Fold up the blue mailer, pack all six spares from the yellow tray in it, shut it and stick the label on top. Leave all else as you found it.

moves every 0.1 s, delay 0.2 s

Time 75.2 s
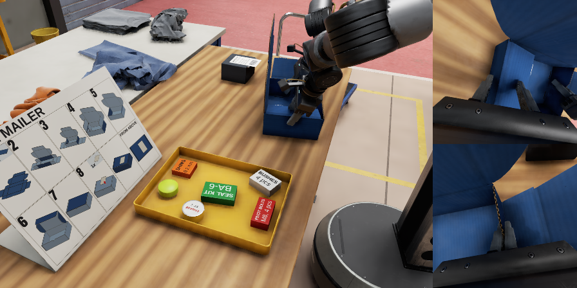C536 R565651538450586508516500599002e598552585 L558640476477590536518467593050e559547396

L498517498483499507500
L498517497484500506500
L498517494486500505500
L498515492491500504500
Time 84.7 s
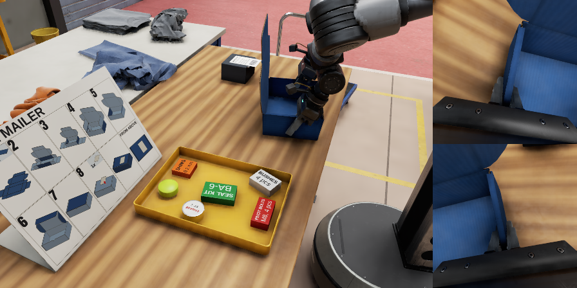C536 R571651536459591508520500598009e598553584 L557653472459591508520500598009e560553421

hold
hold
hold
hold
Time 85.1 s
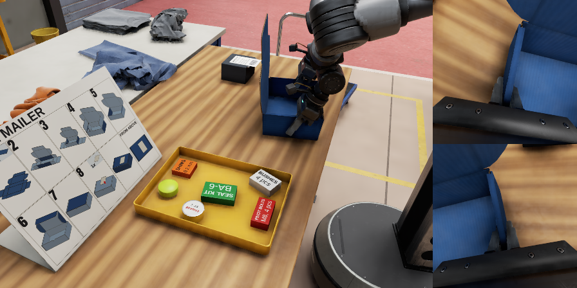C536 R570650536459591509520500598008e597553584 L557653472459591509520500598009e560553421

R498504499500500501506
R499508499500500502500
R499510499
R499514499500500502500
R499517499500500501506
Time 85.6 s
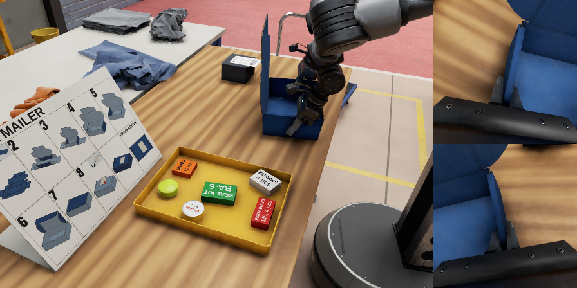C536 R570651536458590509520500598009e598553584 L557653472459591508520500598009e560553421

R499518500
hold
hold
hold
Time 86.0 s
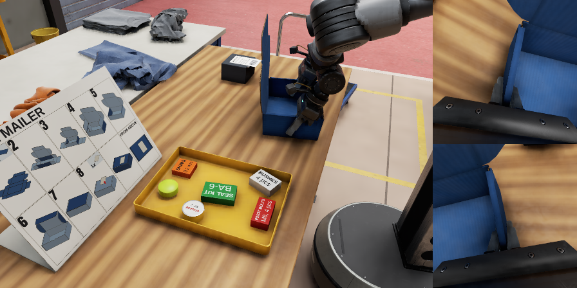C536 R570652536457590509520500598009e598555584 L557653472459591508519500598009e560553421

R498513500500500501514 L498511500500500503515
R498513500500500501503 L498511500500500503503
hold
hold
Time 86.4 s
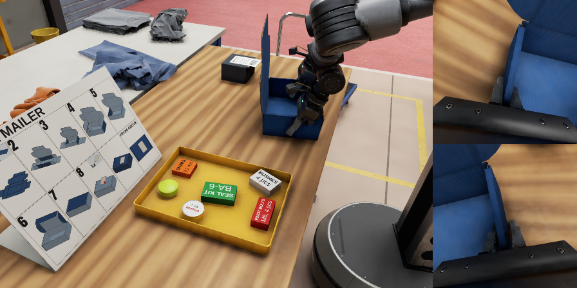C536 R571653536459591508520500598023e598555584 L557653472459591508519500598011e560553421

hold
R496509501
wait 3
R496510501 L497510500
R496511501 L497511500
hold
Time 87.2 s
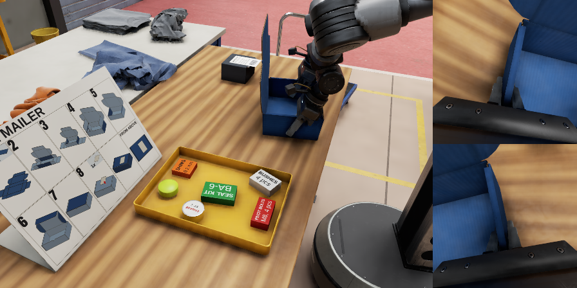C536 R571653535460591508519500598012e598555584 L557653472460591508519500598012e560553421

hold
R496511501501501504540 L496511500500500504540
R496511501501501505540 L496511500500500505540
R496511501501501505540 L496511500501500505540
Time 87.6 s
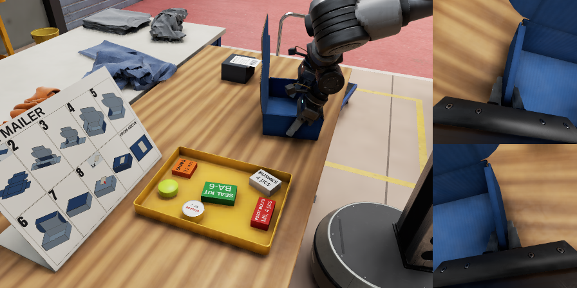C536 R571654535461592508519500598012e598555584 L557653472461592508519500598012e560553421

R496511501502500505540 L496511500501500505540
R496511501502500505529 L496511500501499505540
hold
hold
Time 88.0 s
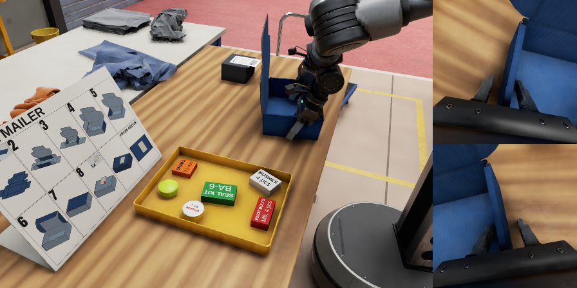C536 R571654535461592507519501598060e599555585 L558654472461592508520500598054e560553421

hold
R496509501e499505495 L496508500
R497496501 L496495499
R497479501 L496478499e496486505
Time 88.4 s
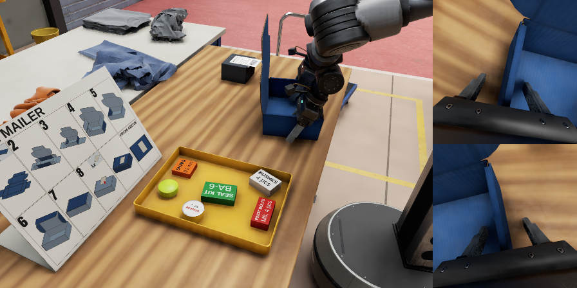C536 R571654535460592507519501598074e599555584 L558654472461592508519499598079e560553421

R497457500501501504500 L497455501e492469507
R501442501500501502500 L500440502e491457509
R507446512497500497500 L502441501
R511459525493499491500 L505454500e495459513
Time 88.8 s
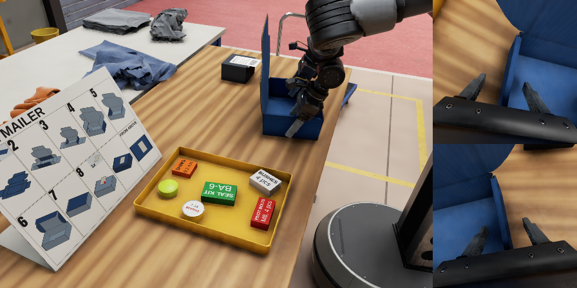C536 R570646536458591508519500598074e596550584 L556646472459591508519499598079e558547422

R515478540488498485500 L515475498e499469522
R516491546484498481500 L527491497e502479532
R516496544484498482500 L535499493e506488537
R513496534486498486500 L535500492e509490541
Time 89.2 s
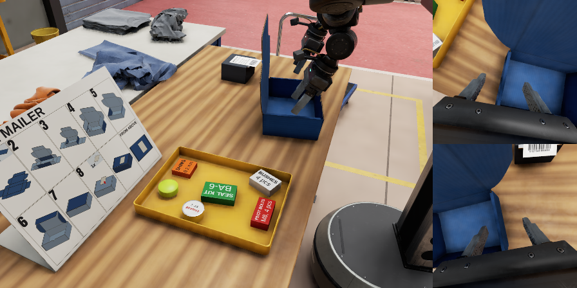C536 R574629543467595500519507598074e602535599 L559627471457590509519499598079e556531426

R508497519492498492500 L523501492e507494529
Le503497513
hold
hold
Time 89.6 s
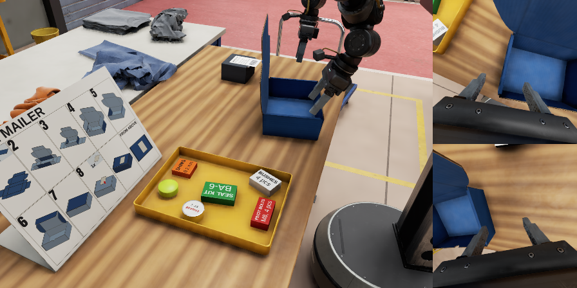C536 R579627558486597482519521596074e618532616 L571626469457590509519500598079e558527440

L500501500
hold
L502500500
R502501500 L503500499
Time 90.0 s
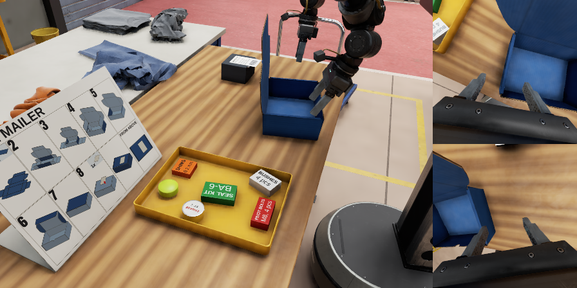C536 R579627557487597482519521596074e618532616 L571627469457590509519500598079e558527441

R502501500
hold
L501500500
hold
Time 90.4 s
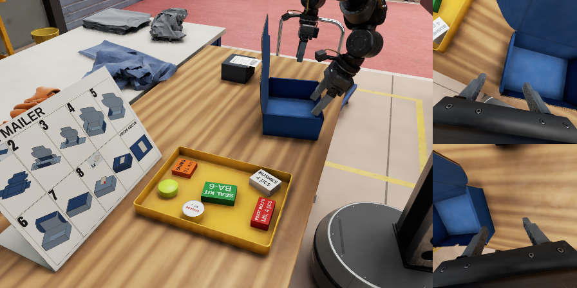C536 R579627558487597482519521596074e619532616 L572627469457590508519500598079e558527441

hold
B501500498
B505500488
B513500470
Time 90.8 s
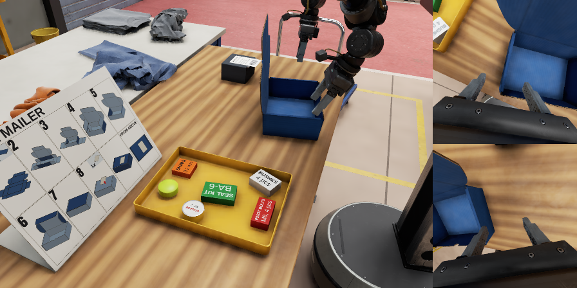C536 R580627558487597482519521596074e619532616 L572627469457590508519500598079e558527442

R500501502 L499501502 B520499454
R499503504499501499500 L498502504499501500500 B523499446
B523499447
B518499458
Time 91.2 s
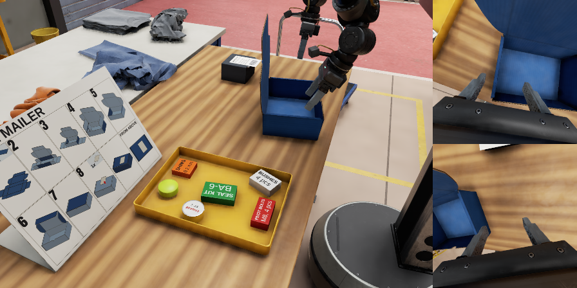C536 R582627566485597483526520594074e625532622 L568626478458590512526499596079e552527452

B511500474
L502498496
R501497496
hold
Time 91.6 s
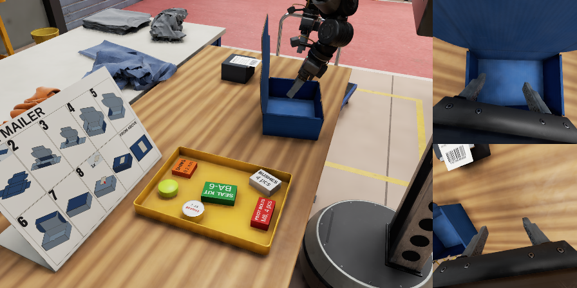C536 R587628581484597484539521590074e638532630 L561627496460590517539501592079e542527471

R499500500
R499502502500499500500 L499501501
hold
hold
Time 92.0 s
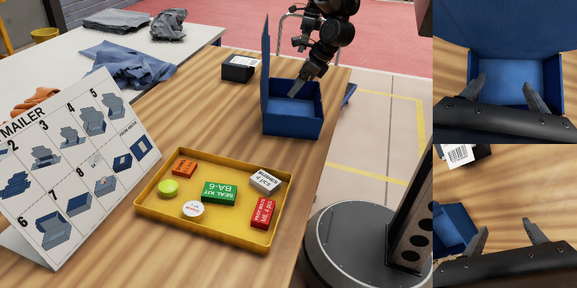C536 R587627580484597484539521590074e637532630 L561627494459590517539500592079e543527471

hold
hold
hold
hold
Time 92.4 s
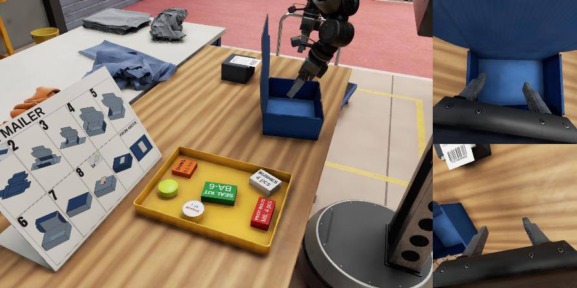C536 R587628580484597484538521590074e637532630 L561627494459590517539500592079e542527471

L495501485500499499500
L489502467499498498500
L483502449499497497500
L480502440499497497500
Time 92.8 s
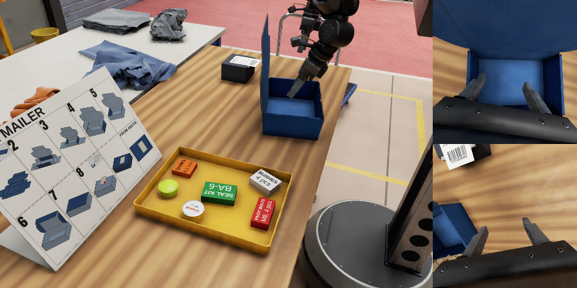C536 R587628581484597484538521590074e637532630 L560627491460590516538500592079e539527465

L478502435499496496500
L477502435499496496500e487499391
L473503436499496496500e500497381
L470505438499496496500e516504377
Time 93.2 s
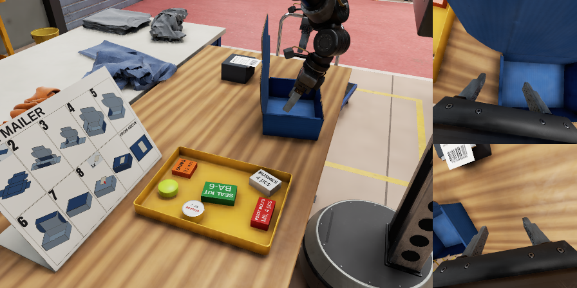C536 R586628580484597484538521590074e637532630 L553628471463592513535500594079e532528441

L466507440499497496500e532514378
L463507441499497496500e541514394
L459509442499496496500e539504421
L457511447499496497500
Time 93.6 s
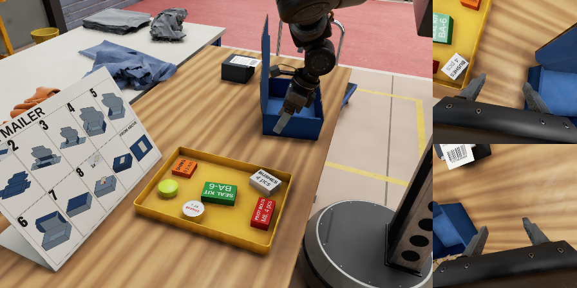C536 R587628580484597484538521590074e637532630 L540630444468594510529500596079e541531384

L454512452499497497500
L451513453499497496500
L450514453499496496500
L453514455499496497500
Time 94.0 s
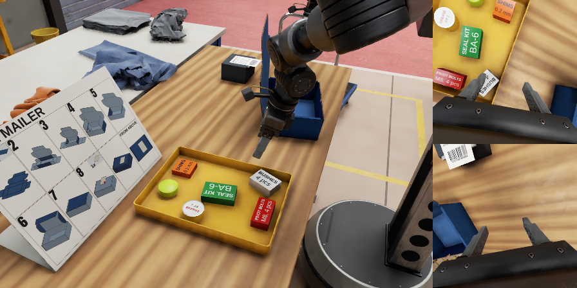C536 R587628580484597484538521590074e637533630 L522634423473596507524500597079e551531368

L459512461499497498500
L467510470499498498500e495502507
L481505483
hold
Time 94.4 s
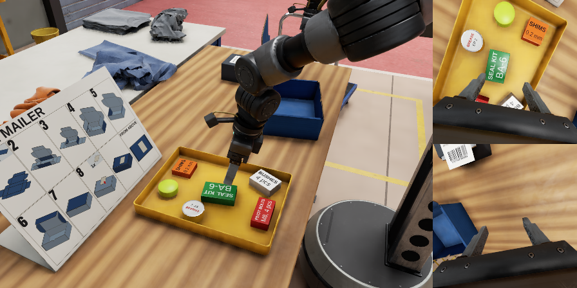C536 R586628580484597484538521590074e637532630 L504640406477597505520500598079e551532368

hold
L501500500
hold
hold
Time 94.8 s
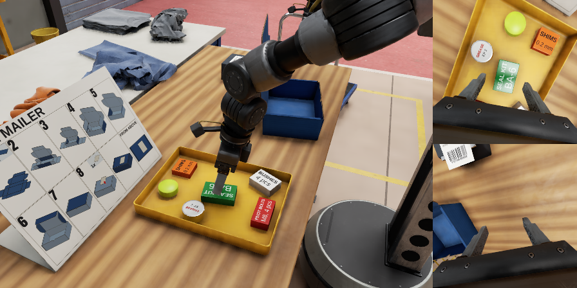C536 R587628580484597484538521590074e637532630 L501641404478597504519500598079e551532369

hold
L498500501
hold
hold
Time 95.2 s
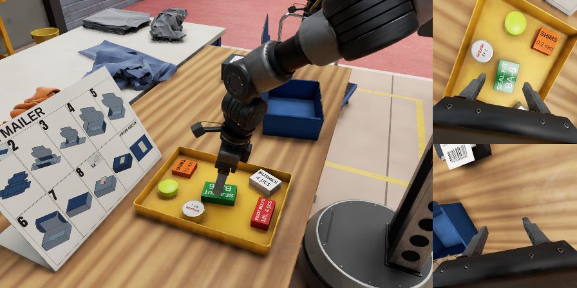C536 R586628580484597484538521590074e637532630 L501641403478597504519500598079e551532369

hold
L501508501
L502517502
L503524502
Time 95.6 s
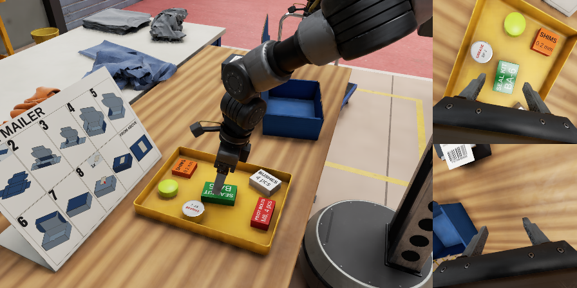C536 R587628580484597484538521590074e637532630 L500641404478597504519500598079e550533369

L503526502
L502524501500499500500
L501520500
L500512500
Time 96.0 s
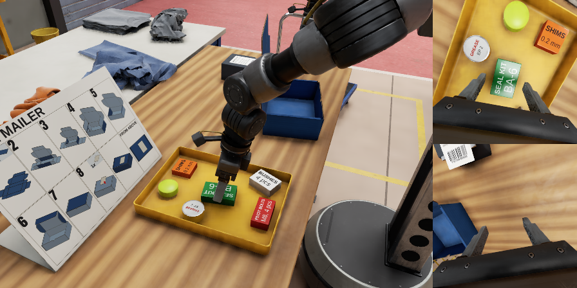C536 R587628580484597484538521590074e637532630 L501649404478597504519500598079e549537372

hold
hold
hold
hold
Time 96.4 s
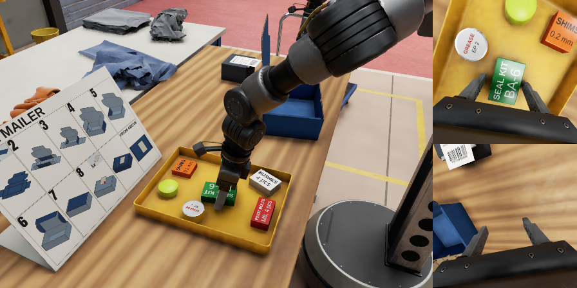C536 R587628580484597484538521590074e637532630 L502655404478597504518500598079e548540374

hold
L500499500
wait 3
L500500500500500500460
L500500500500500500460
L500500500500500500460
L501499500500500500460
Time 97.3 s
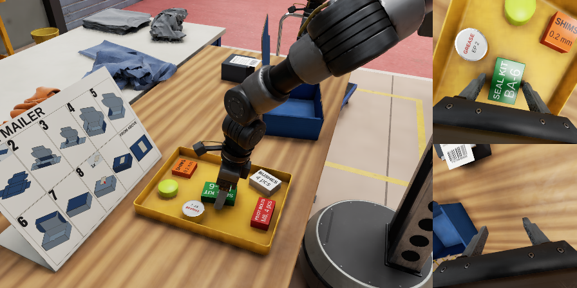C536 R587628580484597484538521590074e637532630 L501655404478597504518500598069e548540374

L501499500500500500490
L500500500500500500490
L500490500500500500490
L500473501500500500490
